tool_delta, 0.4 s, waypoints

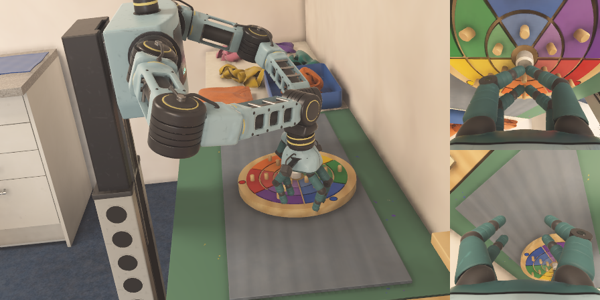R 111 643 1002, 0 100 0, -86 0 50, 59, tips 19 -37 131, 19 38 131, -19 38 131, -19 -38 131. L 119 731 1337, -18 95 26, -85 -1 -53, 0, tips 19 8 130, 19 -7 130, -19 -8 130, -19 8 130. Base. Camera 812, -5 45 89, 99 10 0

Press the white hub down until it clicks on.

R500500500500500500501t500500500i500501500m500500500r500500500 L502500506500500500503t500502501i500498501m500498501r500502501 B500500500
